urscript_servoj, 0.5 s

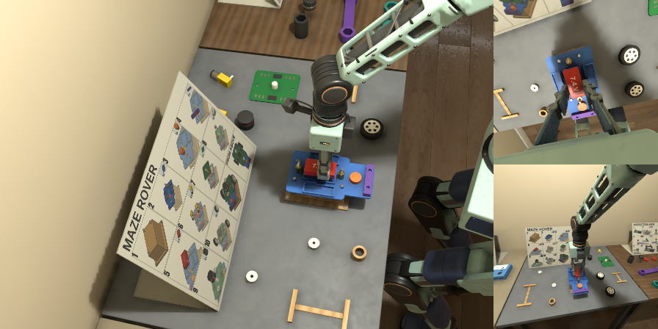R joints -6 16 19 119 -7 45 17, 400 155 113, 0 0 -100, 22 -98 0, 33. Torso joints 305. Base. Camera 218 757 1140, 28 -44 -85, -90 -42 -8
servoj([-0.1091, 0.2871, 0.3248, 2.0822, -0.1272, 0.7928, 0.2919])
rq_move(194)
set_torso([0.305])
set_base([0.000, 0.000, 0.0000])

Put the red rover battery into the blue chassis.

servoj([-0.0800, 0.3108, 0.3577, 2.0941, -0.1557, 0.7615, 0.3171])
rq_move(210)
